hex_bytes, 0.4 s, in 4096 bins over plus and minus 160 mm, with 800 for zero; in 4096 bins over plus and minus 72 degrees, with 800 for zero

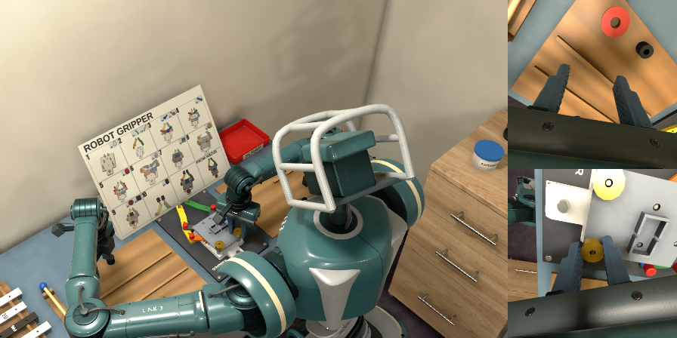R 1 1328 1073, 0 100 0, -92 0 39, 24. L -345 1277 912, 0 100 0, 30 0 95, 52. Base. Camera 1386, 2 71 70, 100 -3 0

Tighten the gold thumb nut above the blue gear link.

8018018038008007E2A4A800800800800800800863800800800
